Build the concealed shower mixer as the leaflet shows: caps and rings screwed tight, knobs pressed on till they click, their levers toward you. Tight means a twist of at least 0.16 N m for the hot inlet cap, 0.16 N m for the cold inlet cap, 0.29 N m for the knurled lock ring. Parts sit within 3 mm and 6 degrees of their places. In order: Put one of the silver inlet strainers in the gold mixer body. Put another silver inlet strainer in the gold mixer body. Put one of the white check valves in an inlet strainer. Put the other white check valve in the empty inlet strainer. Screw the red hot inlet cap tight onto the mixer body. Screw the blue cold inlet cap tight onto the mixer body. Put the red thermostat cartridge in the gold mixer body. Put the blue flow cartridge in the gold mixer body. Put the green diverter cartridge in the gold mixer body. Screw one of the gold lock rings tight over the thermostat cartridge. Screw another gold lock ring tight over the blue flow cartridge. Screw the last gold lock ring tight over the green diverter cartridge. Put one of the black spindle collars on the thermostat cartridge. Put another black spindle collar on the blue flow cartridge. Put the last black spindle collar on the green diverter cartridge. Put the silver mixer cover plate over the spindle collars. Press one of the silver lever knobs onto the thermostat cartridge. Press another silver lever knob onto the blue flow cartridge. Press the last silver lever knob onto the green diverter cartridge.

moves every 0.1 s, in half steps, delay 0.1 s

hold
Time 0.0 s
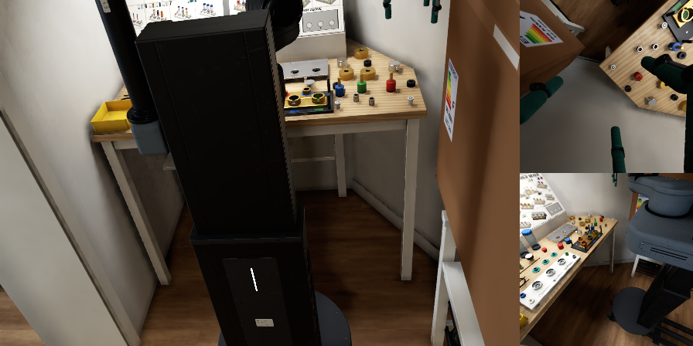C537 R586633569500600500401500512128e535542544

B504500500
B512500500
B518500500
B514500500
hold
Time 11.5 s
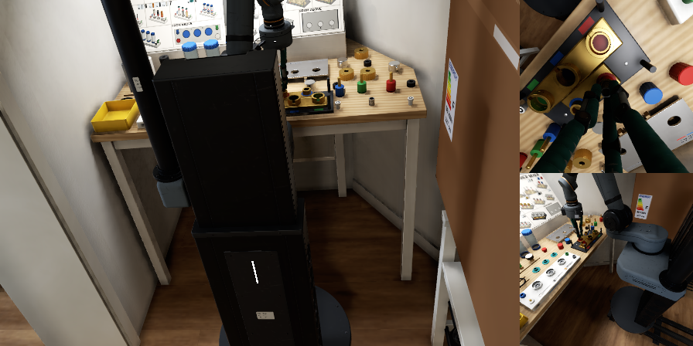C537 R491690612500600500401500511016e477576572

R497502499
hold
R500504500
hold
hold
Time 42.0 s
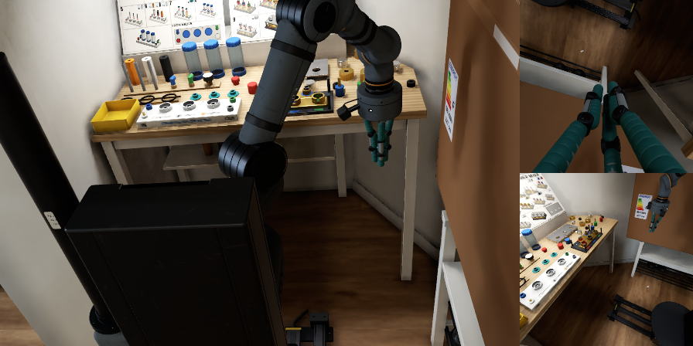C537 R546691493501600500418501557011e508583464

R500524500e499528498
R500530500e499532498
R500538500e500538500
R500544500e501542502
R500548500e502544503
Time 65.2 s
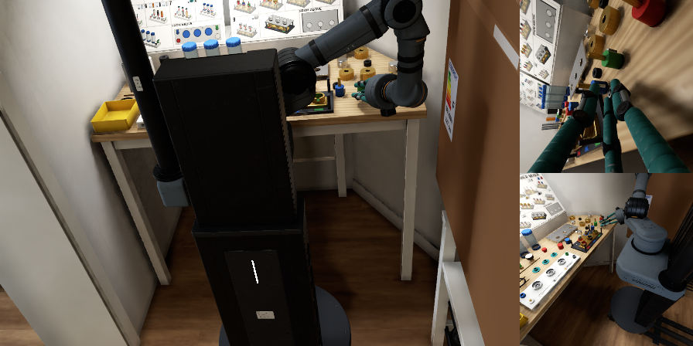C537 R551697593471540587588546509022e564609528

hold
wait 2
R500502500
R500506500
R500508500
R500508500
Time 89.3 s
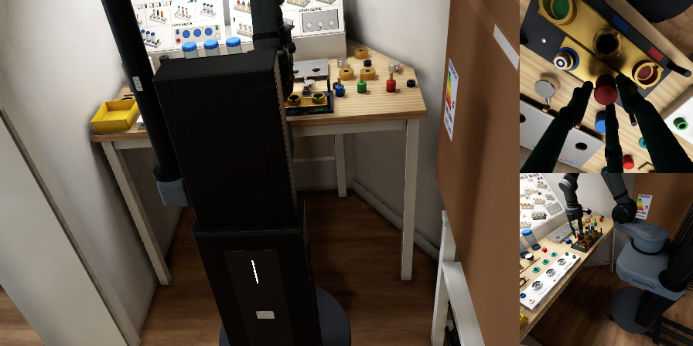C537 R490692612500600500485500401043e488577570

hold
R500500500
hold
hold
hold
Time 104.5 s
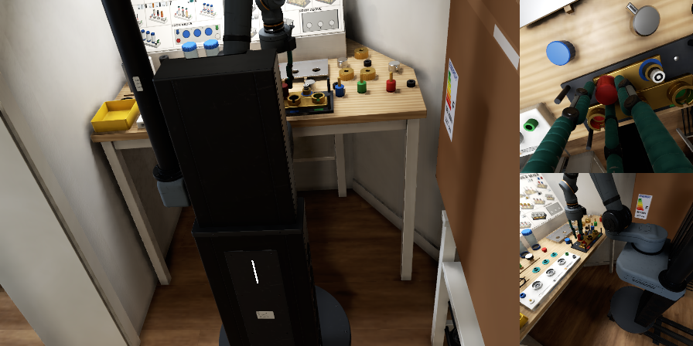C537 R490693612500600500597500525045e476577573

R502494499
R500482500
R499472503500490500500
R499464503500476500500
R498468508499454498506
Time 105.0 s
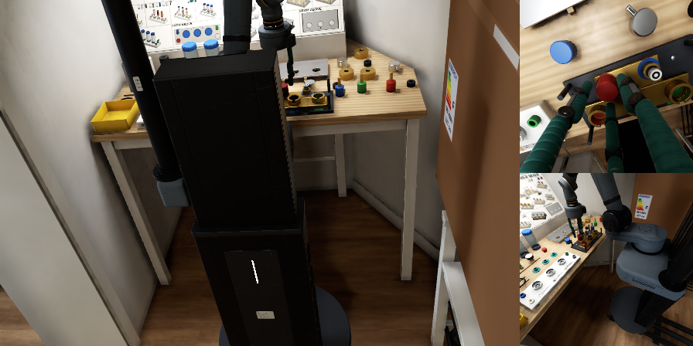C537 R490689612500600501595500530046e476575570

R493482514499430498500
R491494518498414501500
R492500520498406501500
R492500520500404500500
R489500519501406502500
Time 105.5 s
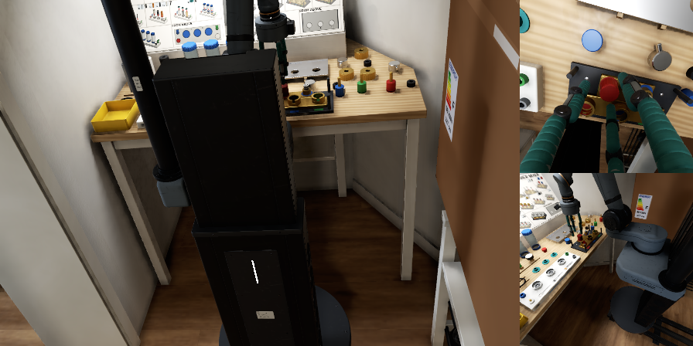C537 R489685616501600499551500586052e476576572

R489500519501406502500
R492500520500404500500
R492500520500404500500
R492500520501404502500
R492500520501404502500
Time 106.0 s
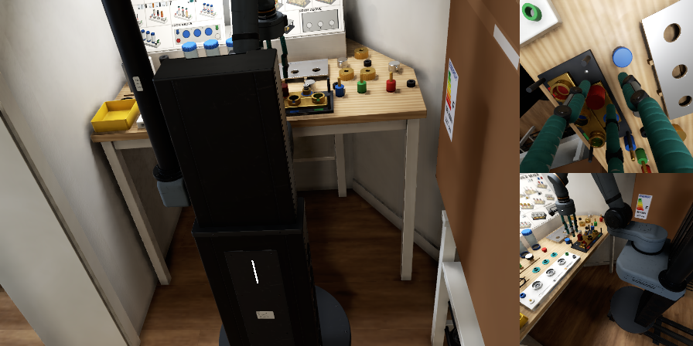C537 R486685622501600500464500593052e478577575

R491500518500404500500
R492500520500404500500
R492502520500406500500
R492502520498404501500
R490500521501404502500
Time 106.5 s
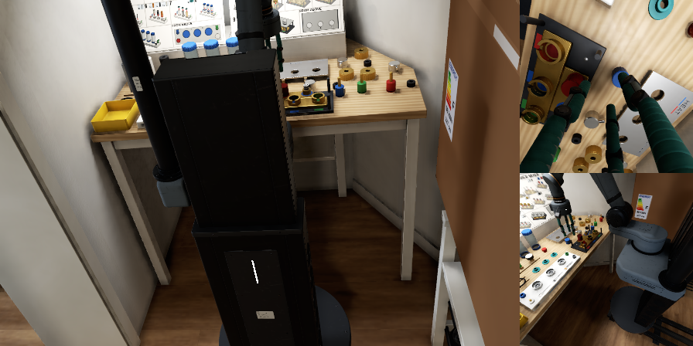C537 R483686627501600500404501529052e479580579

R490500521501406502500
R491500518500408500500
R494506516500420500500
R494514513500442500500
R497518507500466500500
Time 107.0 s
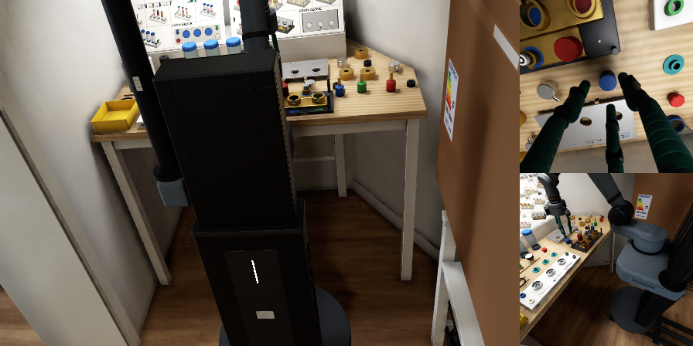C537 R481687632500600500415500447052e480582582

R498516501500484500500
R500512500
hold
hold
hold
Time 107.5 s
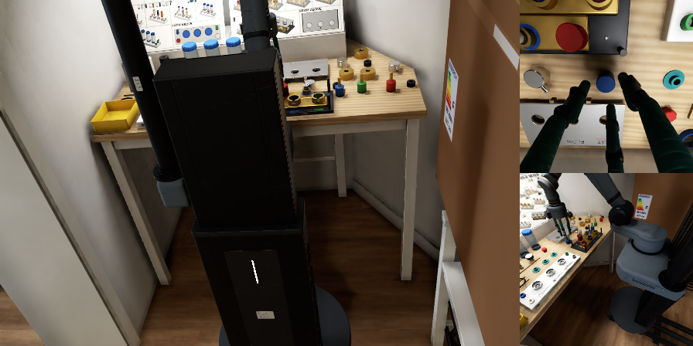C537 R481689633500600500419500441052e480584583

hold
R500512500
R501528502
R501540502
R500544500
R500536500501500502500
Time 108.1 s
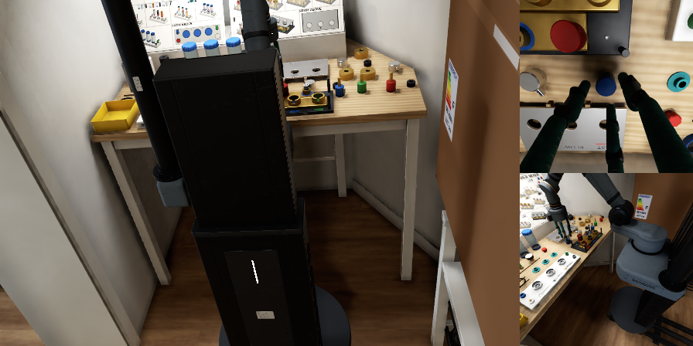C537 R481696633500600500419500441052e480587587

R500522500
R500508500
hold
hold
R500500500500500500479
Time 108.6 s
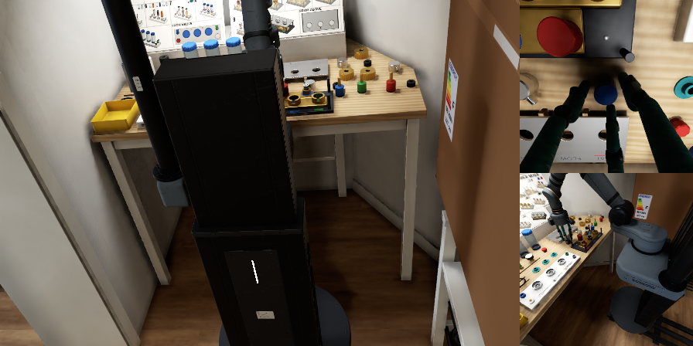C537 R481700633500600500419500441052e480588588

hold
hold
hold
hold
hold
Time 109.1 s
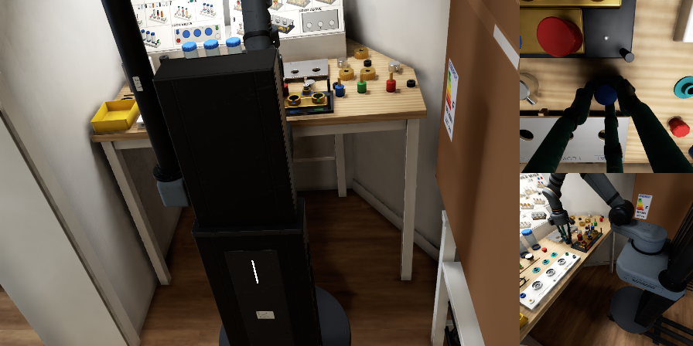C537 R481700633500600500419500441035e480588588

hold
R500502500500500500496
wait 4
R500490500
R500476500
R501454502500498500500
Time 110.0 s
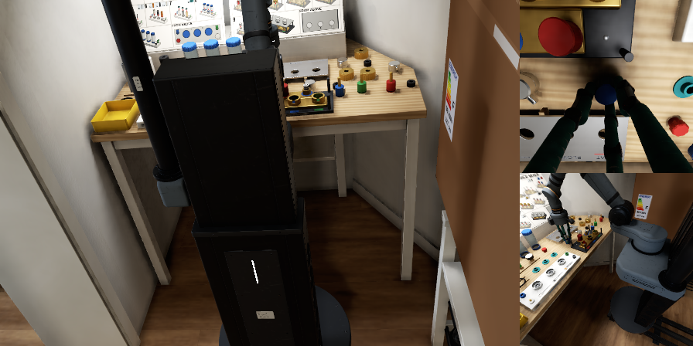C537 R481698633500600500419500441034e480587587

R504440499500494500500
R516442487500480500500
R529454476500460500500
R547470462499436498500
R559482451497418499500
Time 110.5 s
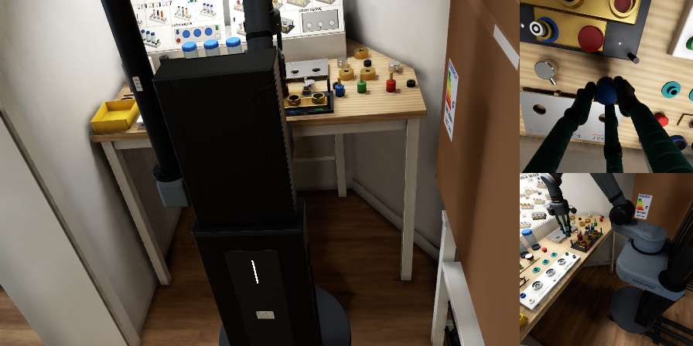C537 R487685628500600501440501420034e484580577

R566488447498410501500
R566490447498410501500
R566490447499410498500
R561490450499412498500
R551500457497426499500
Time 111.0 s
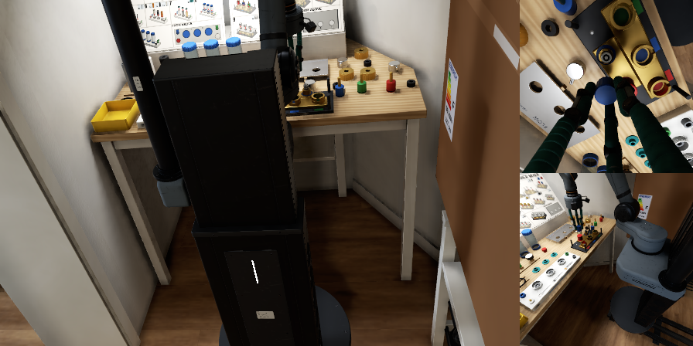C537 R506681613500600501527501404034e496576565

R538512467498444501500
R522526483500468500500
R508534494500488500500
R502530499499496498500
R498520501
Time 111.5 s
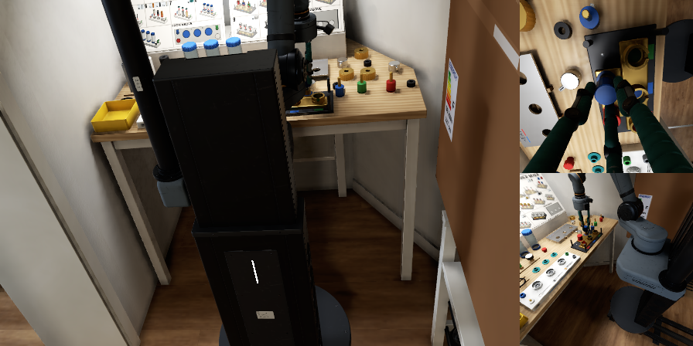C537 R510688610500600500546500411034e501577565

hold
hold
hold
R500502500
R500506500
R500508500
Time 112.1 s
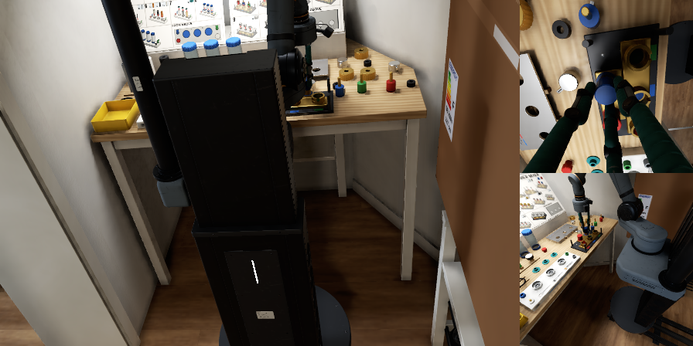C537 R510689610500600500546500411034e501578566

R500510500
R500510500
R500510500
R500510500
R500510500
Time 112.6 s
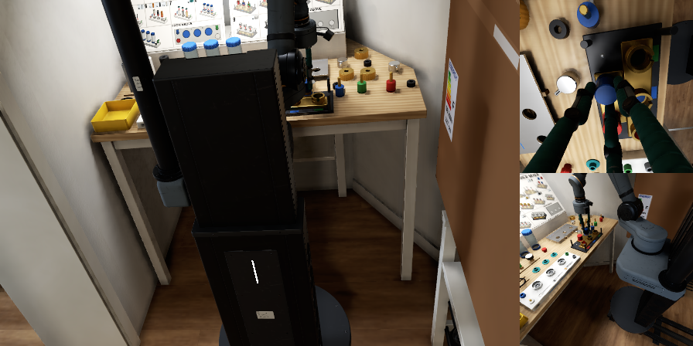C537 R510692610500600500546500411034e501578567

R500500500
hold
R498500501
hold
hold
